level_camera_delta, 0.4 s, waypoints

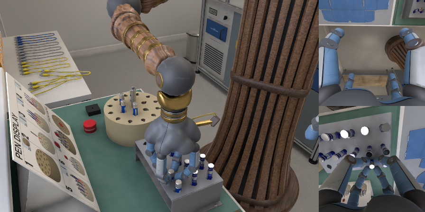R 37 557 523, 0 100 0, -46 0 -89, 23, tips 0 -21 179, 21 0 179, 0 21 179, -21 0 179. L 396 334 381, 0 100 0, -95 0 32, 195, tips 0 110 179, 110 0 179, 0 -110 179, -110 0 179. Camera 1482, 1 56 83, 100 -1 0

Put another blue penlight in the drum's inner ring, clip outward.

R500500500500500500489t500506499i493500498m500493498r507500498 L500500500500500500500
